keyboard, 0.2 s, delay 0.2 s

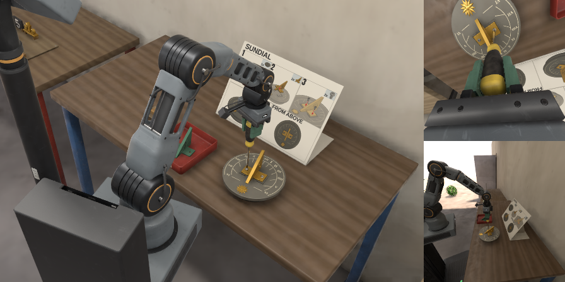R 151 920 1071, 0 100 0, -57 0 82, 29. Base. Camera 1982, 2 67 74, 100 -3 0

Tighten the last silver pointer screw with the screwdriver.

> d1 s2 e24 x29
